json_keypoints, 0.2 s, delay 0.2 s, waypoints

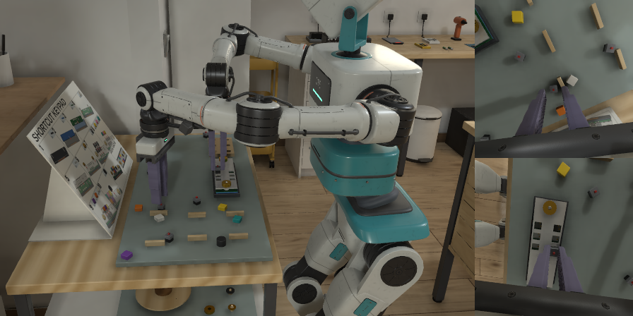R 407 -37 65, 0 0 -100, 100 0 0, 15. L 559 114 58, 0 0 -100, 31 95 0, 31. Base. Camera 460 1183 653, -8 -90 -42, -100 8 1
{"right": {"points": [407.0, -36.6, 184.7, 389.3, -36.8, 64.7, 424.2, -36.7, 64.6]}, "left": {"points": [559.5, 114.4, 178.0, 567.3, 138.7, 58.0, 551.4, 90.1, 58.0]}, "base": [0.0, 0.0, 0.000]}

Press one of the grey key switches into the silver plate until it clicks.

{"right": {"points": [406.8, -36.9, 181.2, 392.2, -36.7, 61.2, 421.2, -36.9, 61.2]}, "left": {"points": [558.6, 114.5, 178.0, 567.0, 138.9, 58.0, 551.0, 90.3, 57.9]}}
